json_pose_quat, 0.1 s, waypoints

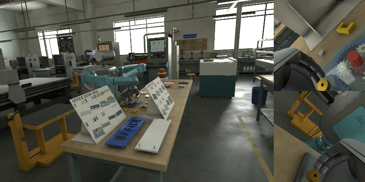R 487 -108 65, 1 7 -100, -100 3 -1, 30, tips 15 24 124, 21 69 125, 4 69 126. L 454 53 67, 1 1 -100, -98 -21 -1, 30, tips 15 -24 125, 21 -69 125, 4 -69 125. Base. Camera 1463 -1292 518, -57 79 -23, 82 57 -6
{"right": {"position": [0.487, -0.108, 0.065], "rotation": [0.027, -0.695, 0.718, 0.022], "gripper": 0.030, "thumb": [0.015, 0.024, 0.124], "index": [0.021, 0.069, 0.125], "middle": [0.004, 0.069, 0.126]}, "left": {"position": [0.454, 0.053, 0.067], "rotation": [0.006, -0.777, 0.629, -0.003], "gripper": 0.030, "thumb": [0.015, -0.024, 0.125], "index": [0.021, -0.069, 0.125], "middle": [0.004, -0.069, 0.125]}, "base": [0.000, 0.000, 0.000]}

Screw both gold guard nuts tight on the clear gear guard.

{"right": {"position": [0.489, -0.110, 0.064], "rotation": [0.027, -0.706, 0.708, 0.018], "thumb": [0.015, 0.025, 0.125], "index": [0.021, 0.070, 0.125], "middle": [0.004, 0.069, 0.125]}, "left": {"position": [0.455, 0.054, 0.065], "rotation": [0.007, -0.782, 0.623, 0.000], "gripper": 0.029, "thumb": [0.016, -0.024, 0.125]}}
